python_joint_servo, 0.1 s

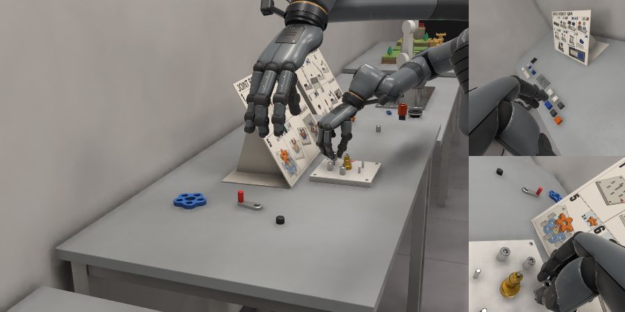R joints 45 58 -67 136 35 -60 49, 444 -11 871, 0 4 -100, 73 68 3, 7, tips 17 33 123, 24 57 125, 6 56 125, -14 42 56. L joints 63 135 -66 105 83 -78 75, 349 698 1154, 0 0 -100, -15 -99 0, 96, tips 17 13 122, 29 -106 123, 6 -107 125, -18 -107 121. Torso joints 607. Camera 48 1517 1373, 39 -87 -31, -91 -40 -3
right.servo_j([0.781, 1.020, -1.164, 2.369, 0.615, -1.046, 0.848])
right.gripper.move(0.007)
right.move_thumb(0.017, 0.033, 0.123)
right.move_index(0.024, 0.057, 0.125)
right.move_middle(0.006, 0.056, 0.125)
right.move_ring(-0.014, 0.042, 0.056)
left.servo_j([1.094, 2.355, -1.146, 1.835, 1.452, -1.366, 1.303])
left.gripper.move(0.096)
left.move_thumb(0.017, 0.013, 0.122)
left.move_index(0.029, -0.106, 0.123)
left.move_middle(0.006, -0.107, 0.125)
left.move_ring(-0.018, -0.107, 0.121)
torso.move(0.607)

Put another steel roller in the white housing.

right.servo_j([0.774, 1.016, -1.169, 2.362, 0.603, -1.040, 0.846])
right.gripper.move(0.000)
right.move_thumb(0.018, 0.045, 0.119)
right.move_index(0.023, 0.051, 0.123)
right.move_middle(0.006, 0.051, 0.122)
right.move_ring(-0.013, 0.042, 0.057)
